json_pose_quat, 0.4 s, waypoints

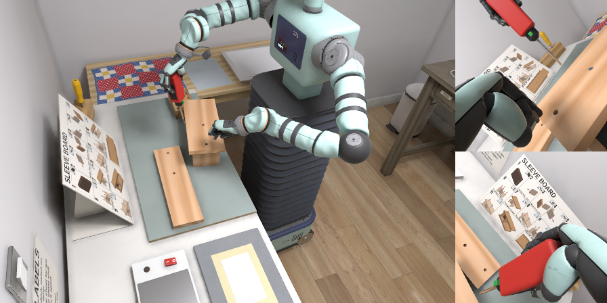R 512 7 1165, -6 7 -100, 100 7 -6, 26, tips -14 20 98, 21 53 104, 7 65 105. L 424 150 1029, 24 -27 -93, -79 50 -35, 0, tips 18 -37 68, 14 -40 105, 5 -36 62. Base. Camera 803 979 1867, -33 -63 -70, -91 42 5
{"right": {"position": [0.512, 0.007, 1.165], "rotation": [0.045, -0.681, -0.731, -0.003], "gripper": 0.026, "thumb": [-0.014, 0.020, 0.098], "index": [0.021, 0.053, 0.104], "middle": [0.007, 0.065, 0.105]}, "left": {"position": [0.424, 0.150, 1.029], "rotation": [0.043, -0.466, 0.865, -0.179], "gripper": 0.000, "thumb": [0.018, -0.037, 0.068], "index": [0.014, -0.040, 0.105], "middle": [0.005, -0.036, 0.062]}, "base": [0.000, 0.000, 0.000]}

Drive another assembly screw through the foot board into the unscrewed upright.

{"right": {"position": [0.543, 0.002, 1.165], "rotation": [0.056, -0.739, -0.671, 0.003], "gripper": 0.011, "thumb": [0.009, 0.061, 0.082], "index": [0.017, 0.032, 0.094], "middle": [0.004, 0.044, 0.098]}, "left": {"thumb": [0.018, -0.038, 0.068]}}
